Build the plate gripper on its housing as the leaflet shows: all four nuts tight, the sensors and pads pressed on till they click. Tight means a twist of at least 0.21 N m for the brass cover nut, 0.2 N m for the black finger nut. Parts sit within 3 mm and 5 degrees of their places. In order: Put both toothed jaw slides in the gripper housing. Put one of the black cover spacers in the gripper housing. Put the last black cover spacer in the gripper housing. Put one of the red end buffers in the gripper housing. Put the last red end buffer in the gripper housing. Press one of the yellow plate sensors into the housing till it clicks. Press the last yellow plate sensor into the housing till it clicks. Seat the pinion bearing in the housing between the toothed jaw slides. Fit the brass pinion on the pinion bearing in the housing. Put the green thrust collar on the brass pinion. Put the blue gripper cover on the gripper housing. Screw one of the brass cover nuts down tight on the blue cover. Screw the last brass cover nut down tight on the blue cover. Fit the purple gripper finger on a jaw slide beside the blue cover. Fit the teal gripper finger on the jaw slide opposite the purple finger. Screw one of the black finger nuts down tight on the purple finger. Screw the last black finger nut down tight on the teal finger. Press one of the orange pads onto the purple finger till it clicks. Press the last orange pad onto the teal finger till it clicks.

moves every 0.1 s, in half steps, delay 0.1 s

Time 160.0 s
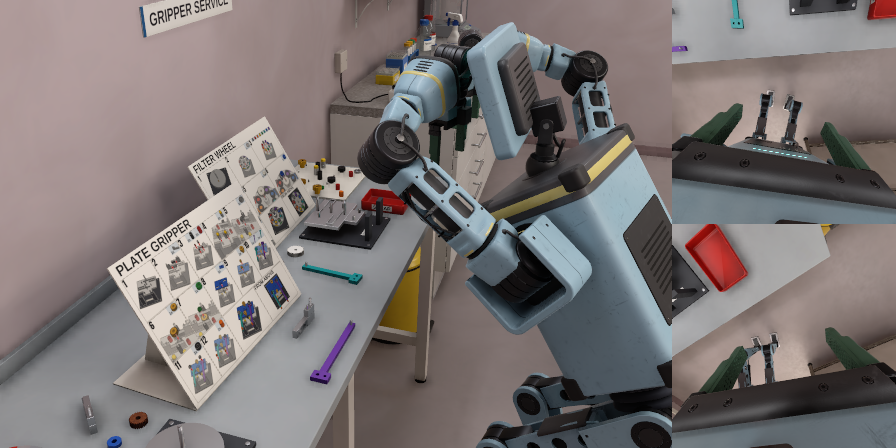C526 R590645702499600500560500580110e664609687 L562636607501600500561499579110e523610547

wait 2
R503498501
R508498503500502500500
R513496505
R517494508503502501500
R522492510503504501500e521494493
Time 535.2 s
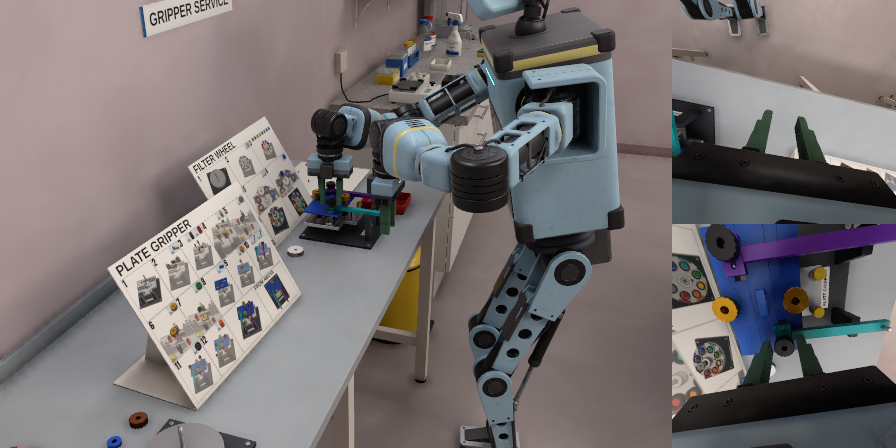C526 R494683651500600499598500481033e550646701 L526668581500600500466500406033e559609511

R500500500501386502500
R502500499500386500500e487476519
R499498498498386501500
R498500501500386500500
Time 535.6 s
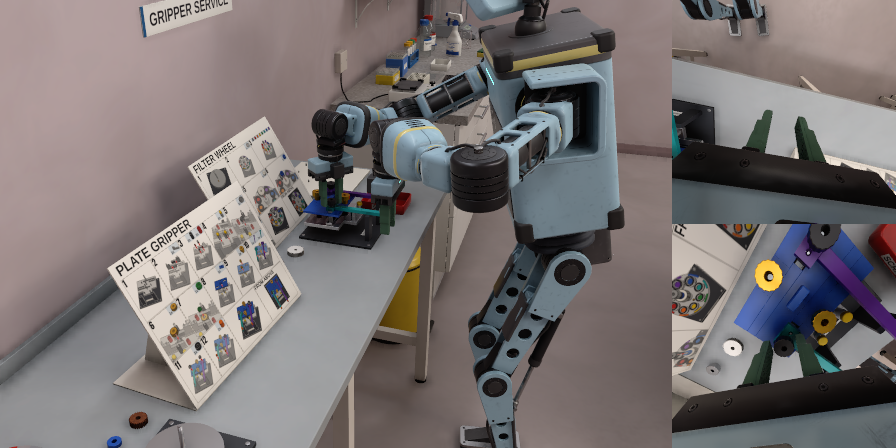C526 R494683651499600500580500560033e548642705 L526668581500600500466500406033e559609511

R502500499500384500500
R500500500500386500500
R500500500500386500500
R500500500500386500500e491476511
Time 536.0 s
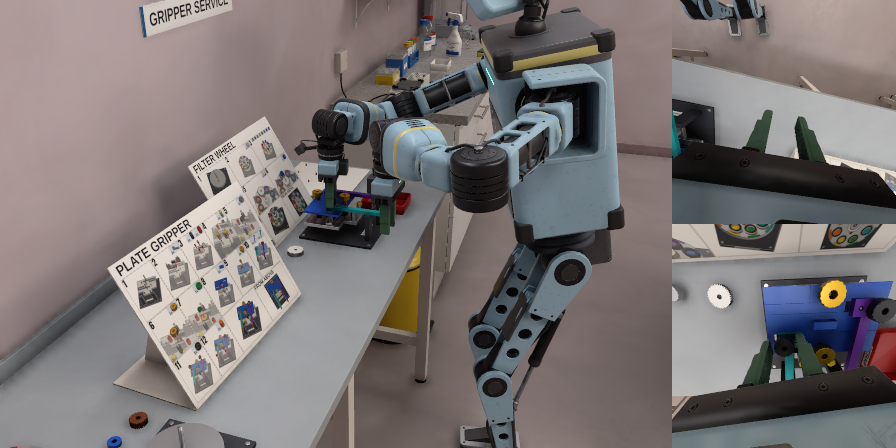C526 R494683651499600500506500600033e546638708 L526668581500600500466500406033e559609511

R500500500500386500500
R500498500500386500500
R500500500500386500500
R500500500500384500500
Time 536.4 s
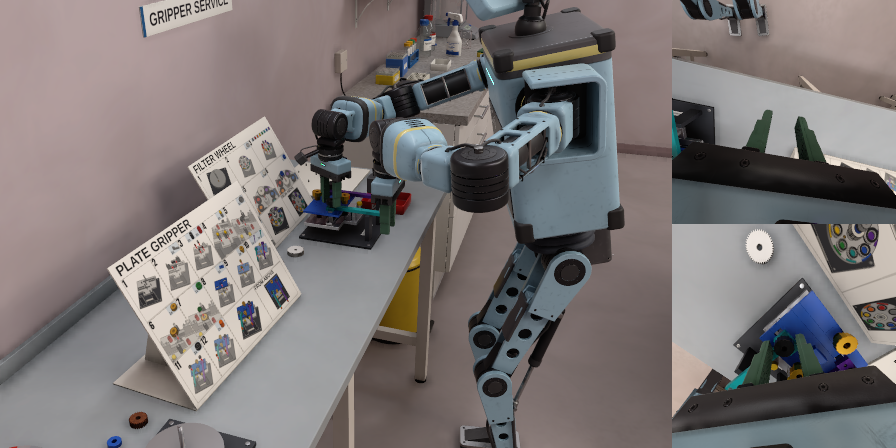C526 R494683651500600500427500569033e544633709 L526668581500600500466500406033e559609511

R500500500500384500500
R500500500500386500500e495480507
R500500500498386501500
R500498500498386501500
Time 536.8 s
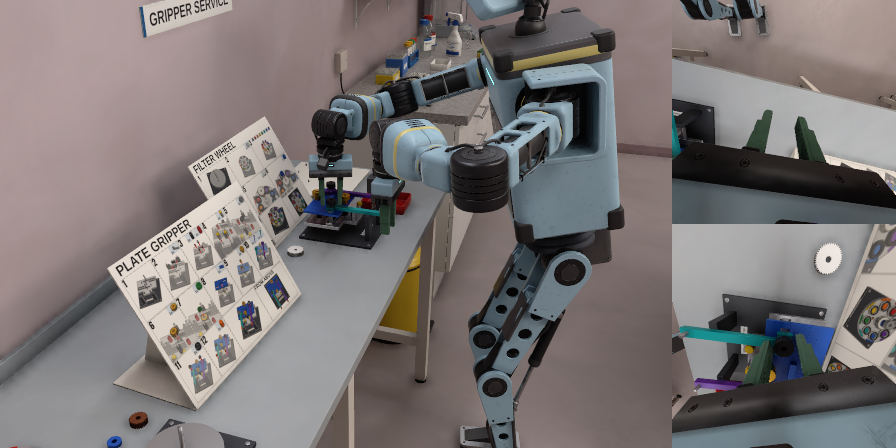C526 R494684651500600500401500488033e543630710 L526668581500600500466500406033e559609511

R502500499500386500500
R500500500500386500500
R500500500500386500500
R500500500498386501500e495482504
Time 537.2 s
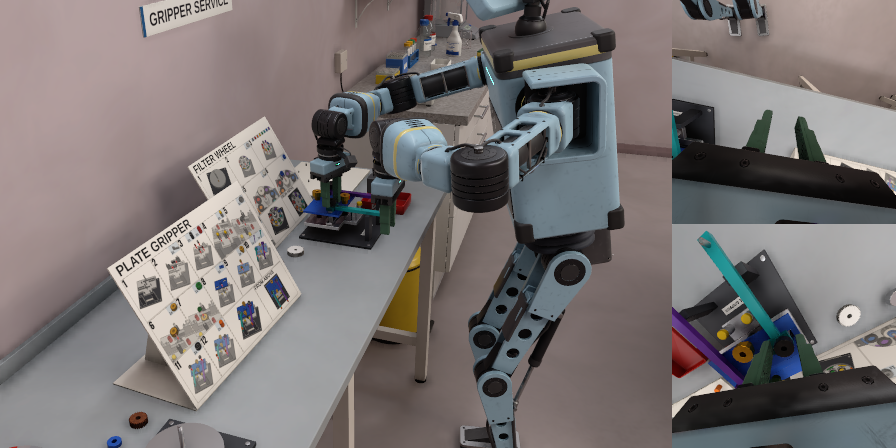C526 R494683651500600500446500416033e542627711 L526668581500600500466500406033e559609511

R500500500498386501500
R498500501500386503500
R500502500500384500500
R500500500500410500500
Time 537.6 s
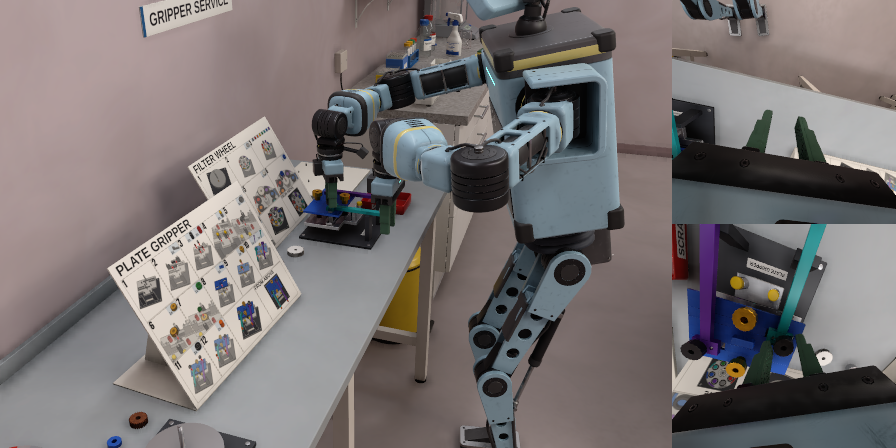C526 R494683651499600500529500404033e541624712 L526668581500600500466500406033e559609511

R500498500500458500500
hold
hold
hold
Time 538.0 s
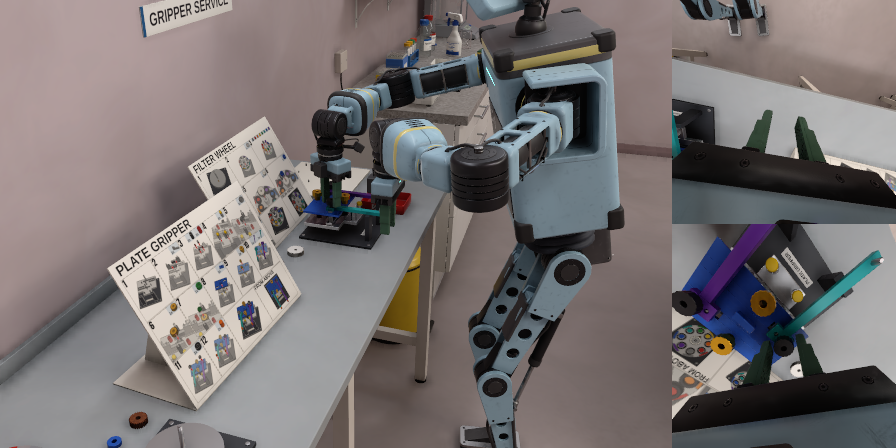C526 R494683651500600500565500424033e541623712 L526668581500600500466500406033e559609511

R499500498500500500467
hold
hold
hold
R500500500500526500500
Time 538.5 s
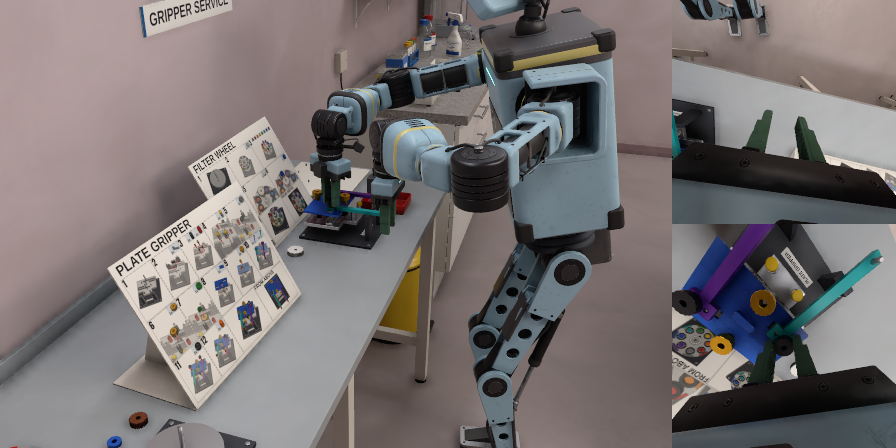C526 R494683651500600500565500424025e541623711 L526668581500600500466500406033e559609511

R500500500500574500500
R500500500500604500500e501506502
R500500500500612500500
R500500500500614500500
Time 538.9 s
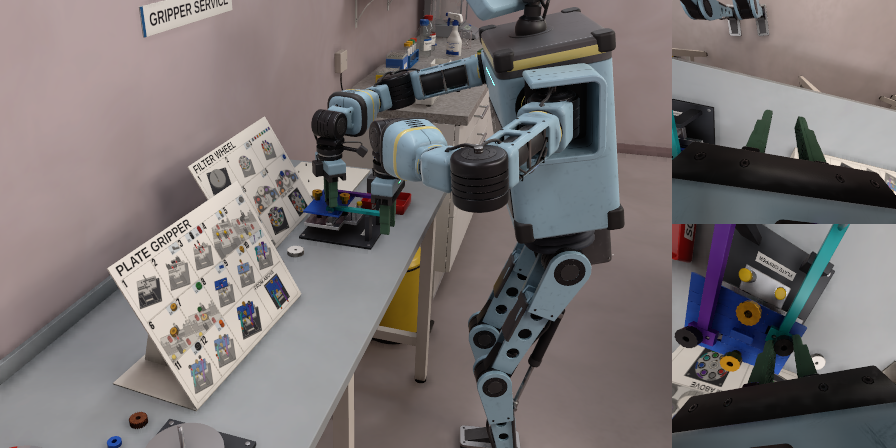C526 R494683651500600500523500403025e541624712 L526668581500600500466500406033e559609511

R500500500502616499500
R500500500502614499500e503508497
R502500499500614500500
R502500499500614500500
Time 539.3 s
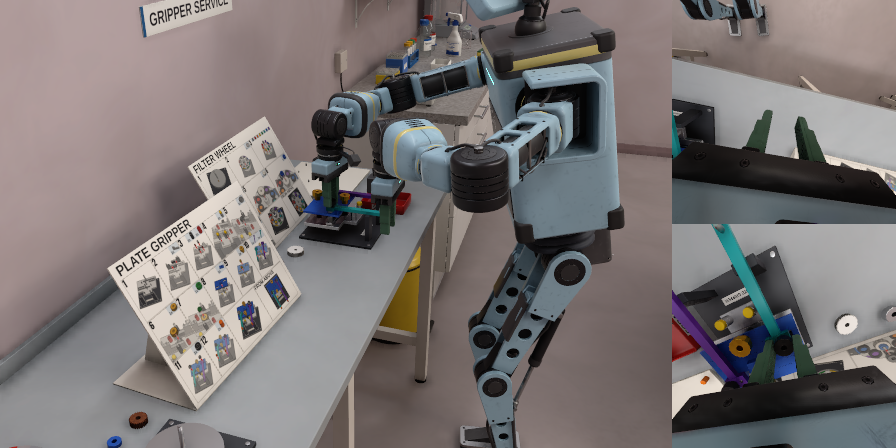C526 R494683651499600500440500420025e542627711 L526668581500600500466500406033e559609511

R500500500499616498500
R500500500499616498500e505510496
R502500499500614497500
R500500500499614498500
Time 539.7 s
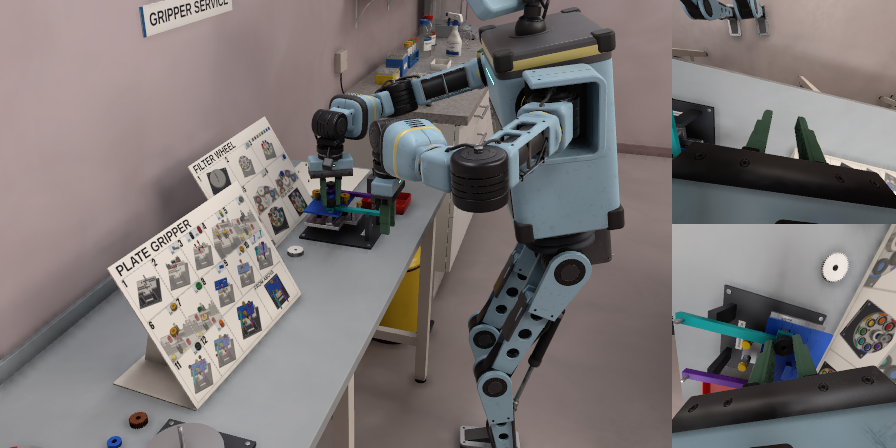C526 R494683651499600500400499495025e543630711 L526668581500600500466500406033e559609511

R501500502500614500500
R500500500500614500500
R500500500499616498500e503514495
R500500500499616498500
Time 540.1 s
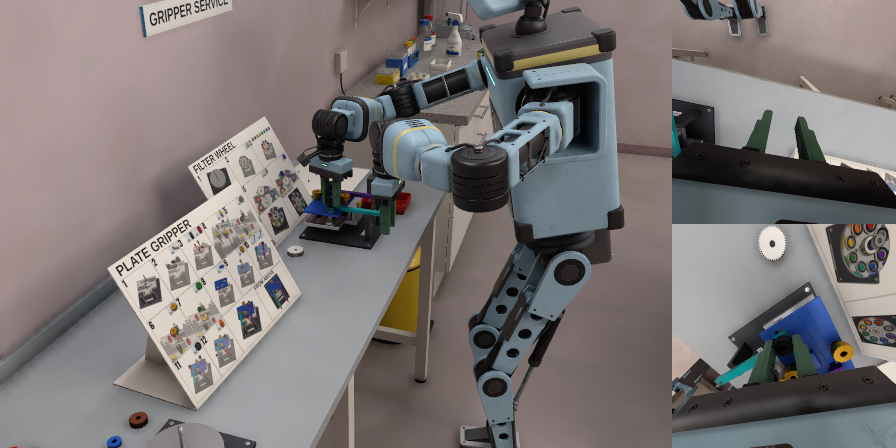C526 R494683651499600500431499573025e544634709 L526668581500600500466500406033e559609511

R500502500500614500500
R500502500500614500500
R500500500500616500500
R498500501497616500500e508518494
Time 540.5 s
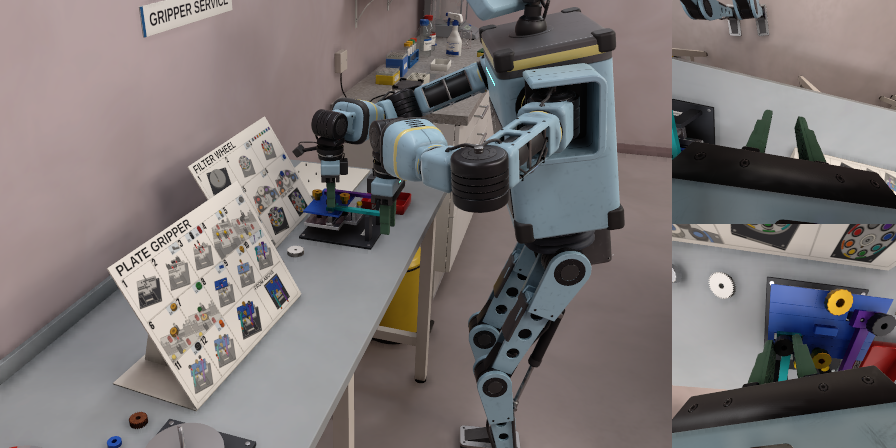C526 R494683651500600501512499599025e546638707 L526668581500600500466500406033e559609511

R498502501497614500500
R498502501500614500500
R498502501501614502500
R498502501500614500500e509520489
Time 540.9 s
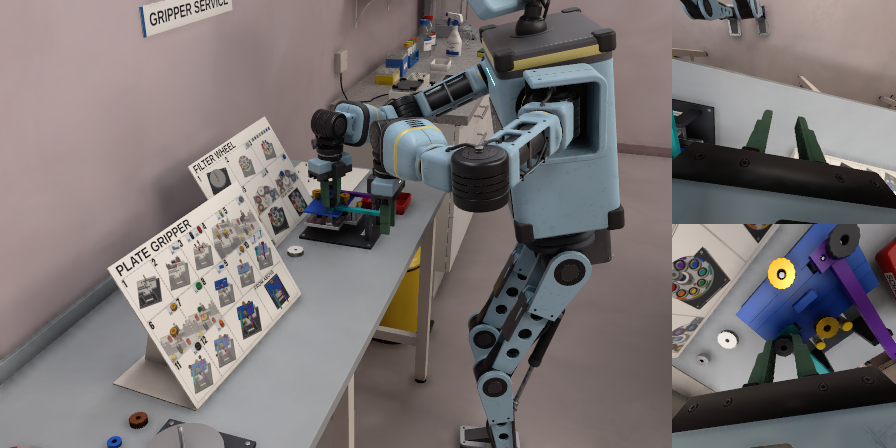C526 R494683651500600500584500555025e548642704 L527668581500600500466500406033e559609511

R498502501500616500500
R498502501500590500510
R498502501500542503508
hold
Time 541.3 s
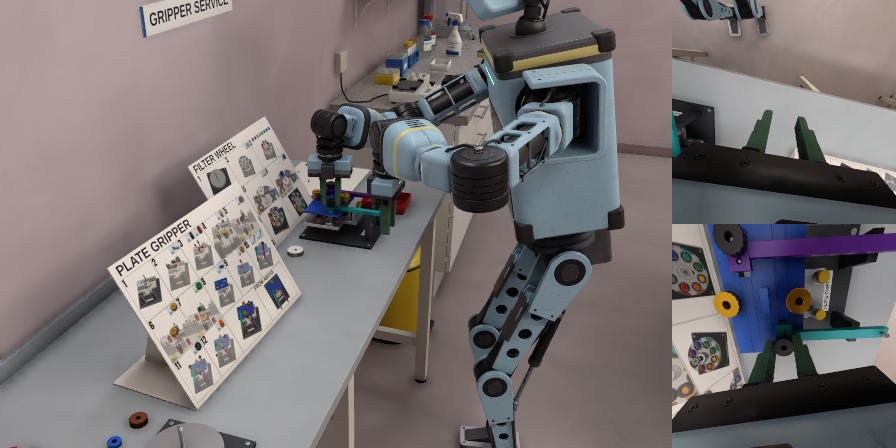C526 R494684651500600500598500478028e550646701 L526668581500600500466500406033e559609511

R500498500500500500500
R502498499500474500500
R502500499500430500500
R500500500500402500500
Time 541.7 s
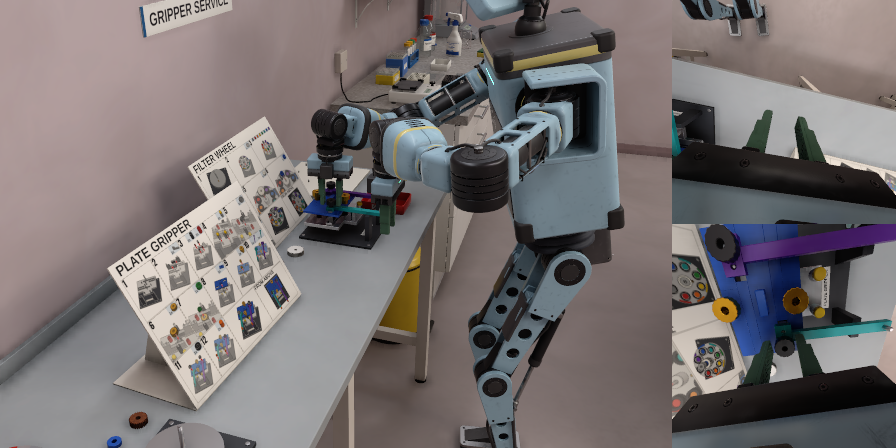C526 R494684651500600500598500481033e550646701 L526668581500600500466500406033e559609511

R500500500498394501500e488476520
R500500500498394501500
R500498500500394500500
R500500500500392500500
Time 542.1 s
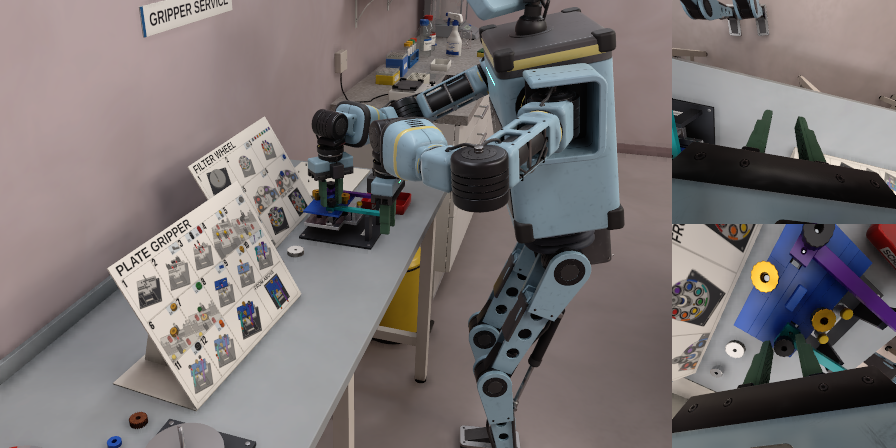C526 R494684651499600500584501555033e548642705 L526668581500600500466500406033e559609511

R500500500500392500500
R500500500500394500500
R500500500500394500500e489478512
R500500500500394500500
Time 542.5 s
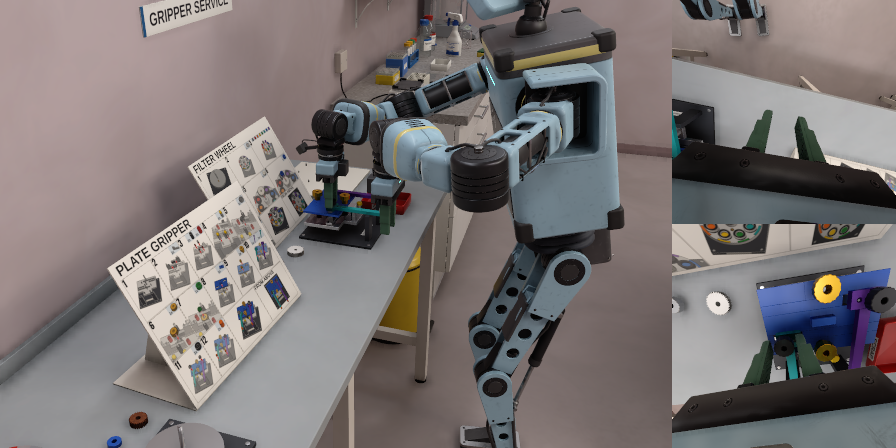C526 R494684651500600500517500599033e546638707 L526668581500600500466500406033e559609511

R500500500500394500500
R499498498498392501500
R500500500500392500500
R500500500500394500500
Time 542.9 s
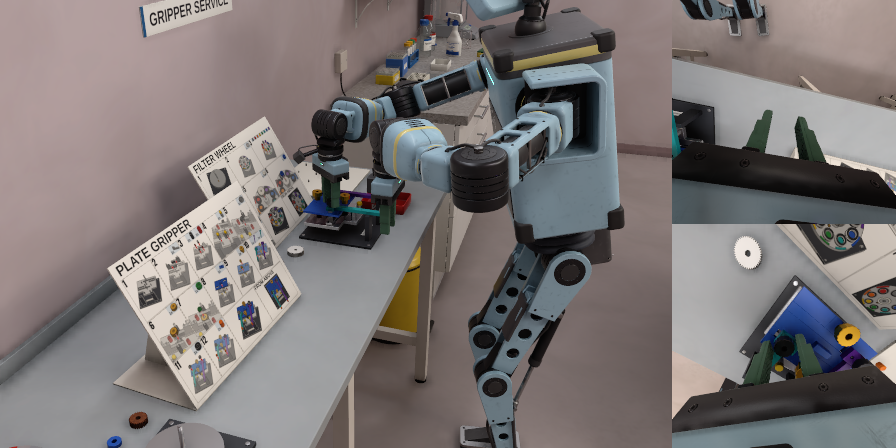C526 R494684651500600500440500580033e544634709 L526668581500600500466500406033e559609511

R500500500500394500500
R500500500498392501500e494480508
R500500500498392501500
R500500500500394500500
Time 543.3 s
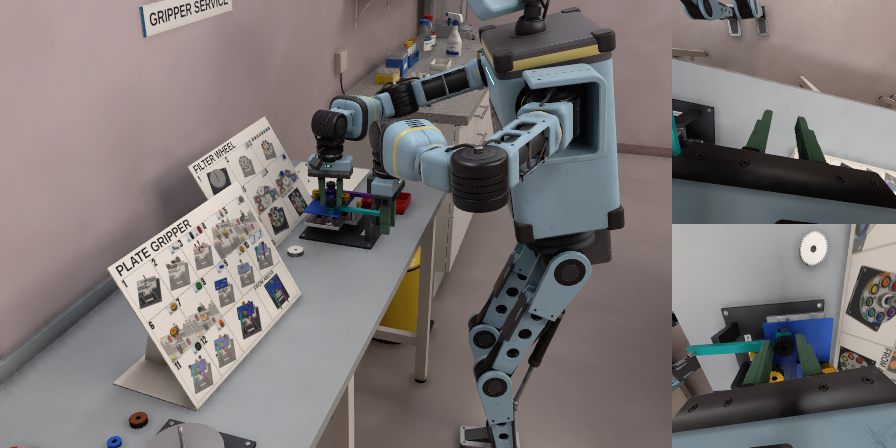C526 R494684651500600500401500510033e543630710 L526668581500600500466500406033e559609511

R500500500500394500500
R500500500501392502500
R500500500500392503500
R502500499498394501500
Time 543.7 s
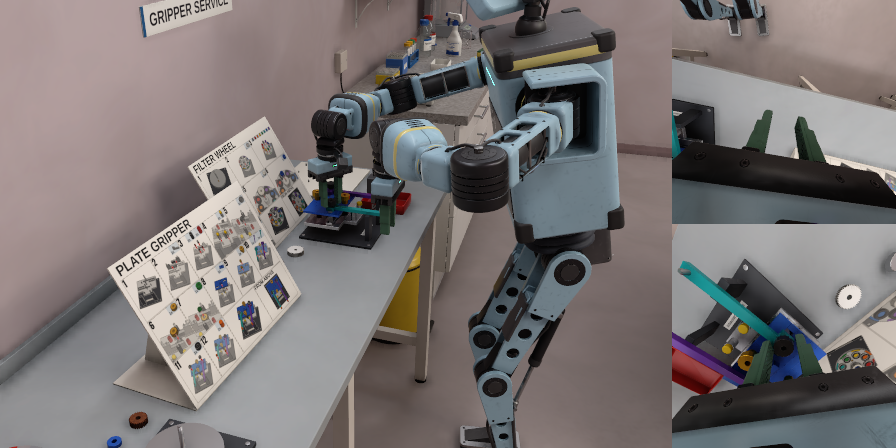C526 R494684651500600500424500435033e542628711 L526668581500600500466500406033e559609511

R500500500500394500500e494484502
R500500500500418500500
R500498500500460500500
R500500500
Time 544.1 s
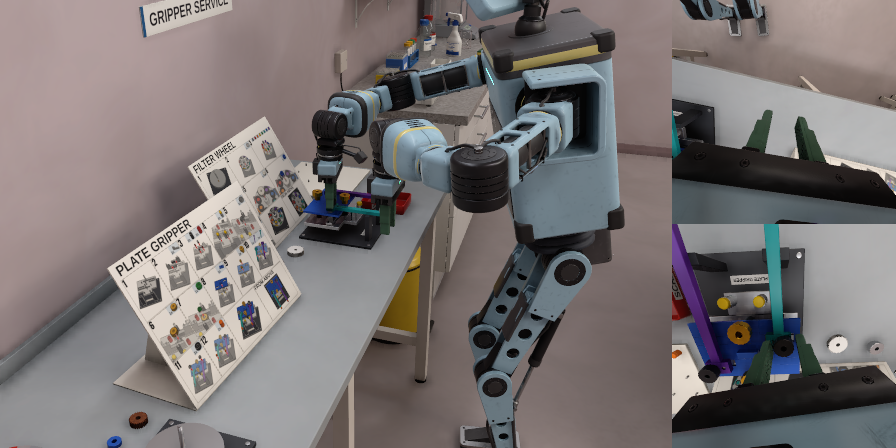C526 R494684651500600500488500401033e541625712 L526668581500600500466500406033e559609511

hold
hold
R500500500500500500492
hold
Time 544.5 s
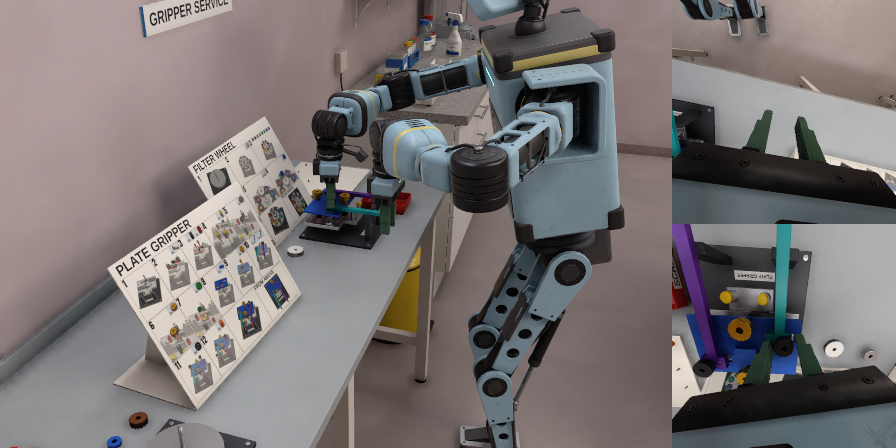C526 R494684651500600500493500400033e541625712 L526668581500600500466500406033e559609511

R500500500500500500492
R500500500500502500492
hold
R500500500500500500492
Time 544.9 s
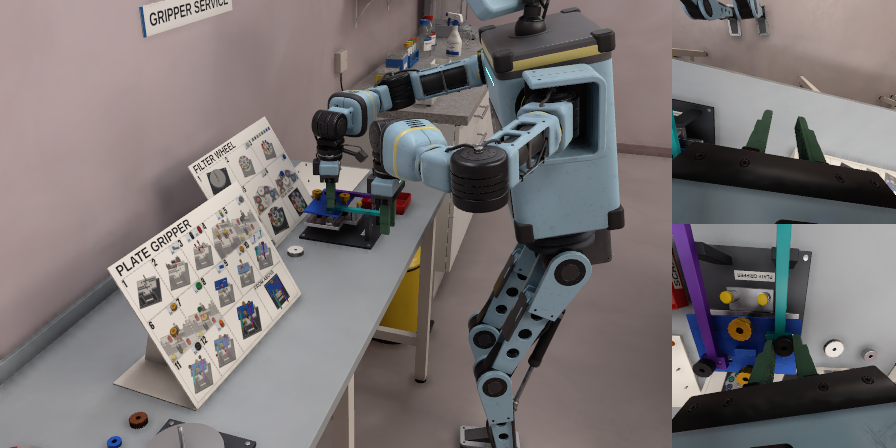C526 R494684651500600500493500400025e541625712 L526668581500600500466500406033e559609511

R500500500500524500500
R500500500500568500500
R500500500500596500500
R500500500500604500500
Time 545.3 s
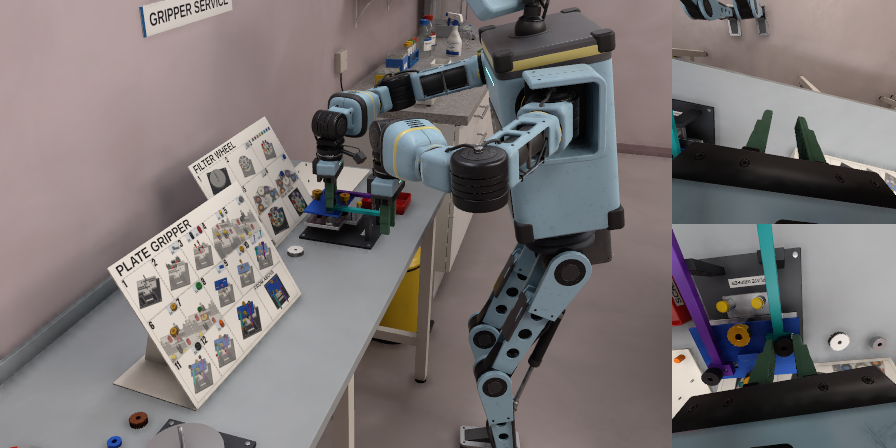C526 R494684651500600500469500405025e542626712 L526668581500600500466500406033e559609511

R500500500500606500500e503506497
R500500500500608500500
R500500500499608498500
R500500500500606497500
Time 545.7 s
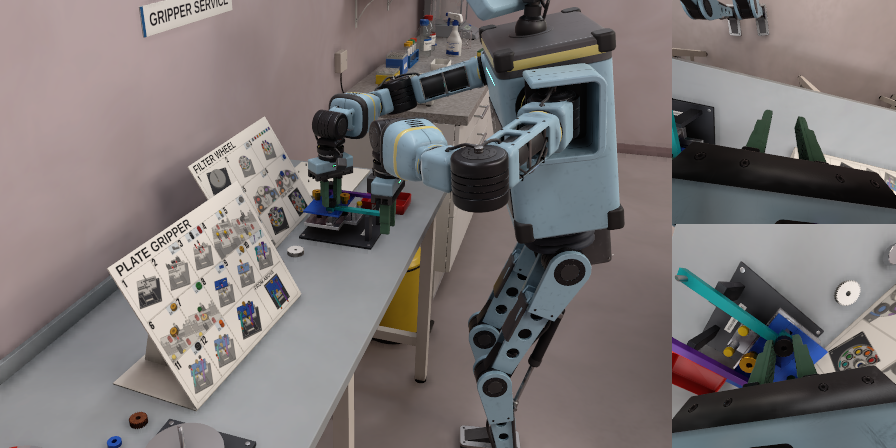C526 R494684651499600500410499457025e542628711 L526668581500600500466500406033e559609511

R500500500502606499500
R500500500500606500500e503510497
R500500500500606500500
R500500500499608498500
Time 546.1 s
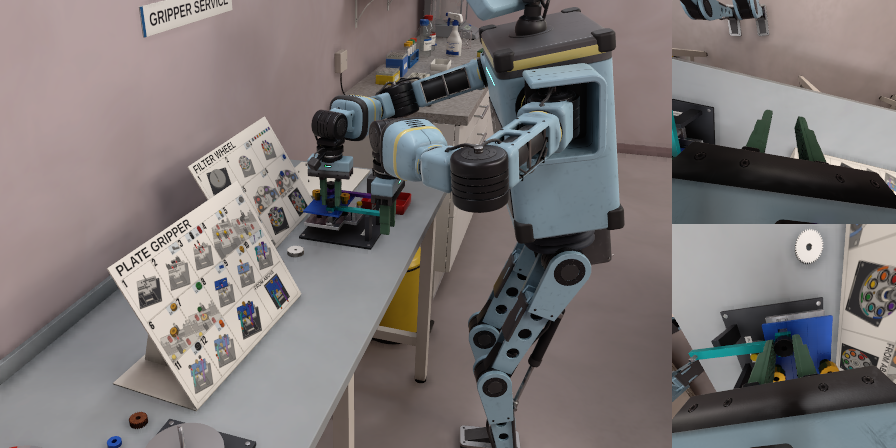C526 R494684651499600500406499535025e543631710 L526668581500600500466500406033e559609511

R500500500499608498500
R500500500500606500500
R500500500500606500500e505514496
R500500500499606498500
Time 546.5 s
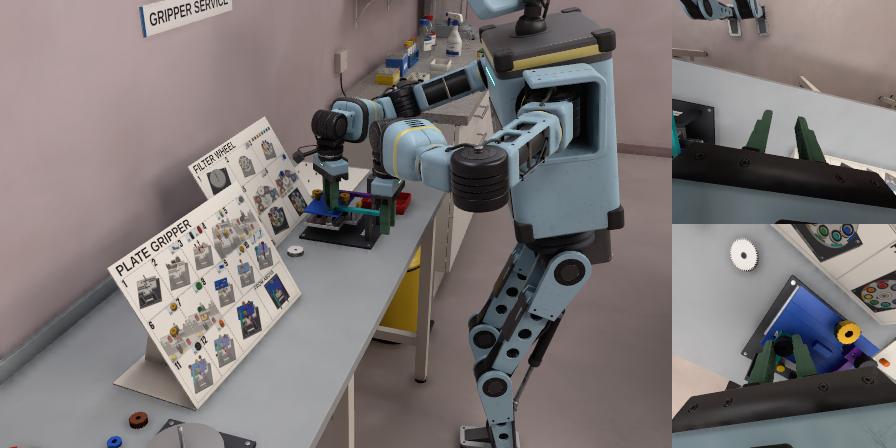C526 R494684651500600500462500592025e545635709 L526668581500600500466500406033e559609511

R500500500499592498500
R500500500500562500500
R500500500500542500500
R500500500498538501500
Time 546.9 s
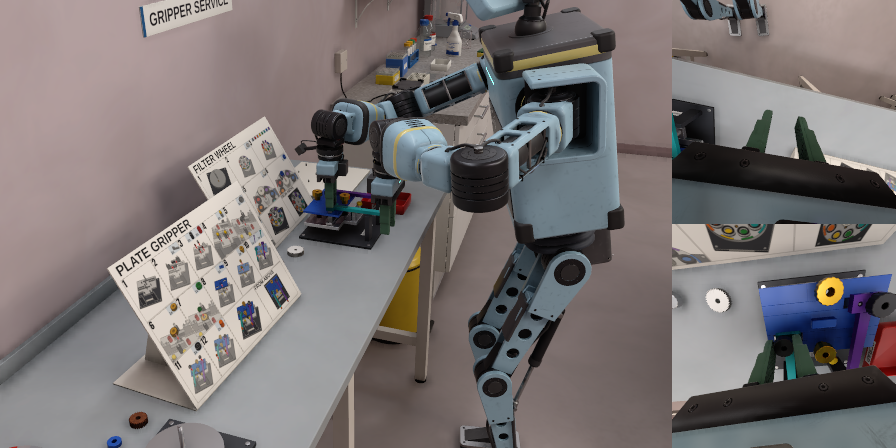C526 R494684651500600500526500597025e546638707 L526668581500600500466500406033e559609511

R500500500498536501500
R500500500499536498500
R500500500499530498500
R500500500500520500500
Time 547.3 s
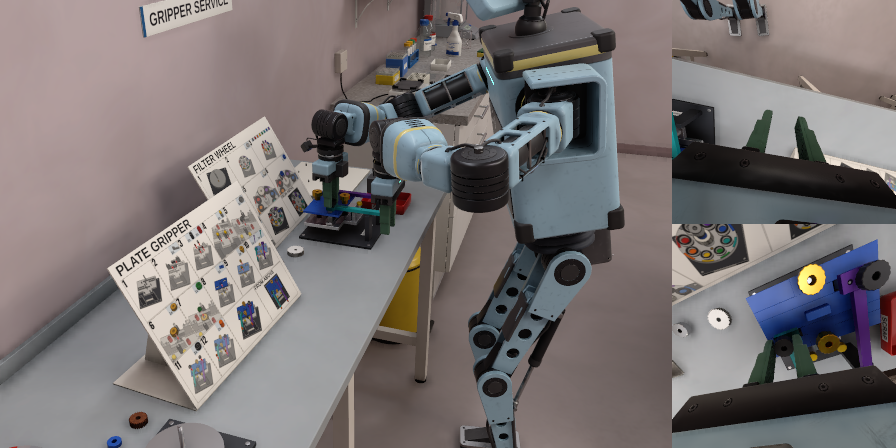C526 R494684651500600500551500586025e547640706 L526668581500600500466500406033e559609511

R500500500500516500500e500498503
R500500500498514501500
R500500500498512501500
R500500500500512500500
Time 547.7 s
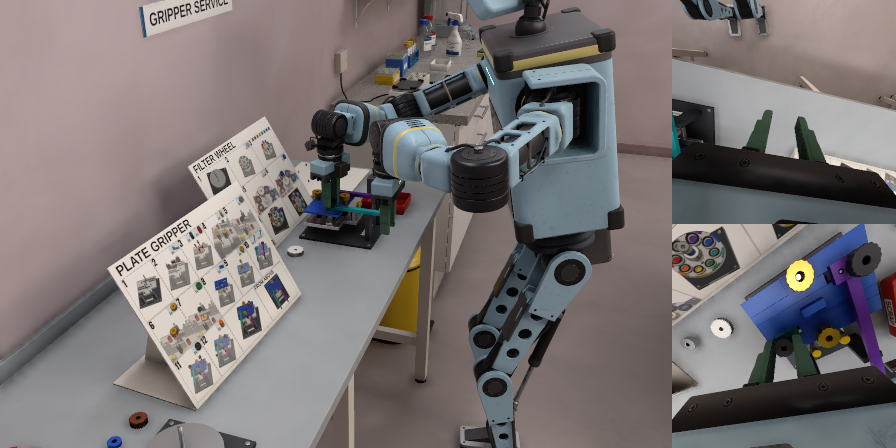C526 R494684651499600500562500579025e547640706 L526668581500600500466500406033e559609511

R500500500499514498500
R500500500499514498500
R500500500500514500500
R500500500500514500500
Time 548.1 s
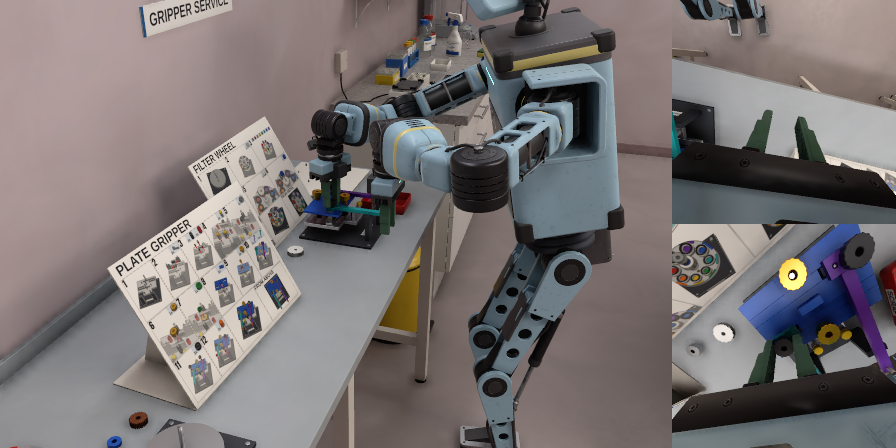C526 R494684651500600500569500573025e547640706 L526668581500600500466500406033e559609511

R500500500500514500500
R500500500500496500500
hold
hold
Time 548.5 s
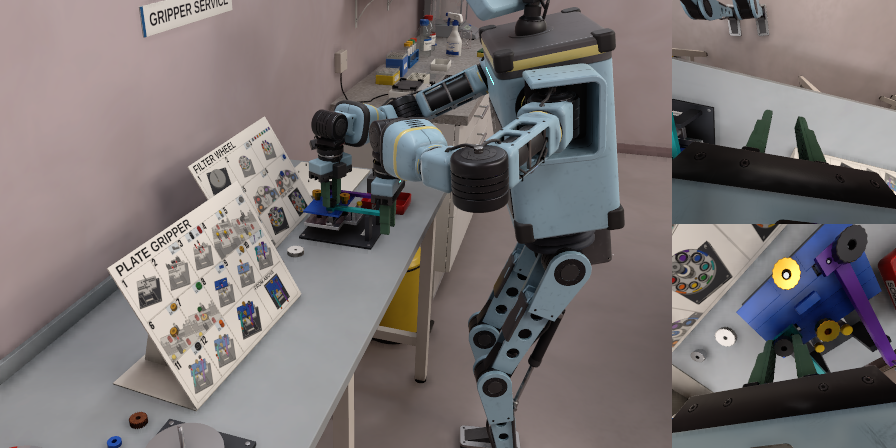C526 R494684651500600500572500570025e547641706 L526668581500600500466500406033e559609511

hold
hold
R500500500500512500500
R500500500500524500500
R500500500500526500500
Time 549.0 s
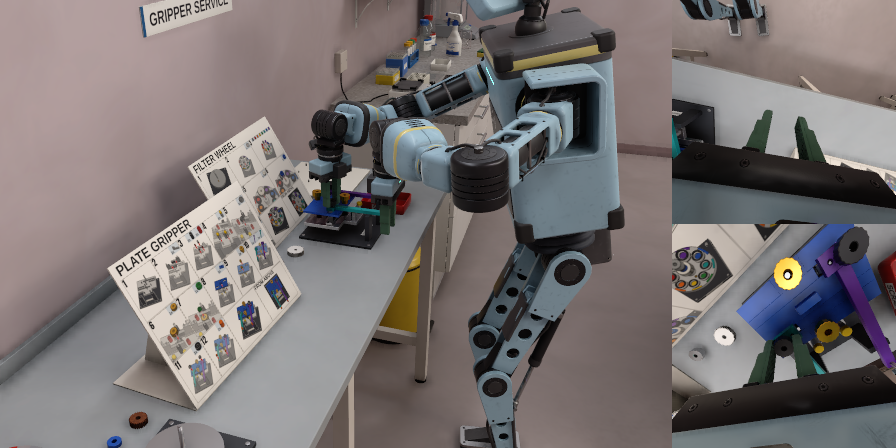C526 R494684651500600500574500568025e547641705 L526668581500600500466500406033e559609511

R500500500500526500500
R500500500500518500500
hold
hold
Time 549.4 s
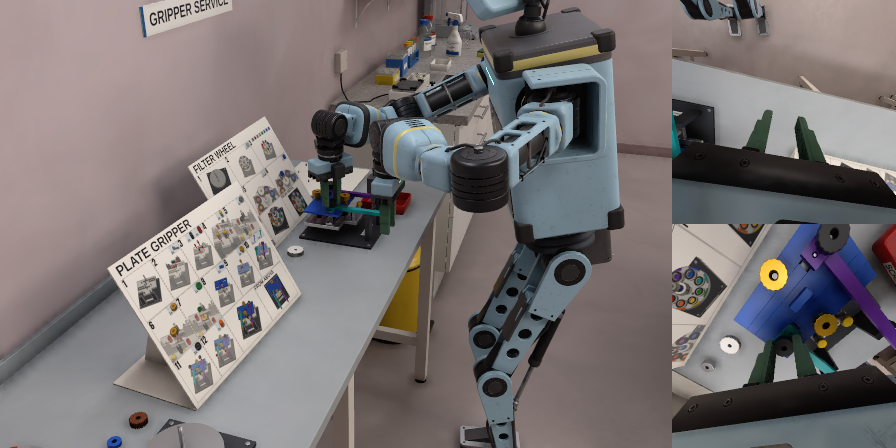C526 R494684651500600500583500556025e548642705 L526668581500600500466500406033e559609511

R499500498500500500490
hold
R497500497498498501500
R499500498498498501510
R499500498500500500509
R500500500
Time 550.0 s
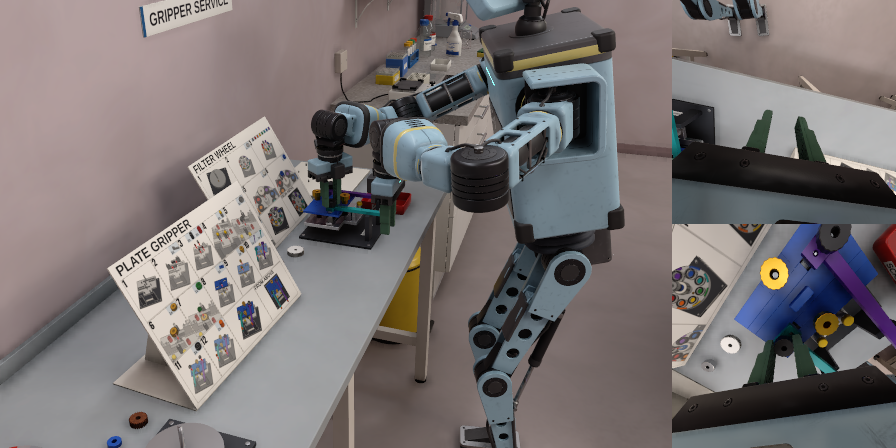C526 R494684651500600500583500556032e547642705 L526668581500600500466500406033e559609511

hold
R500498500
R500484500
R501468504
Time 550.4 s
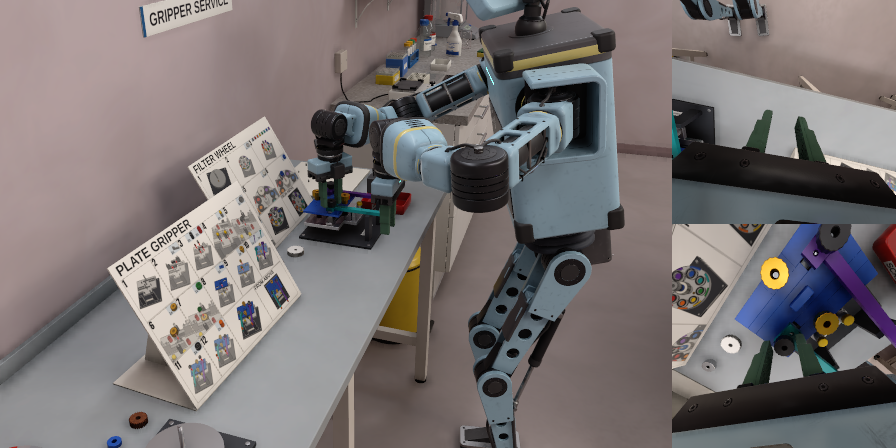C526 R494683651500600500583500556033e547642704 L526668581500600500466500406033e559609511

R502454522e491480526
R503450541e490468553
R508464572e495462585
R511484598500500500497e506466607
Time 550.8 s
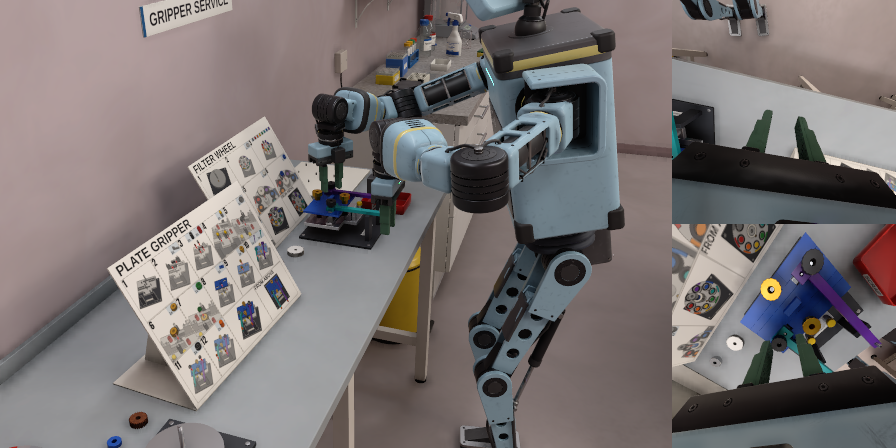C526 R494674657499600500583501556033e546637710 L526668580500600500466500406033e559609511

R514502611e522484607
R514510611e533500595
R515512608e541504586
R515516608e544504581
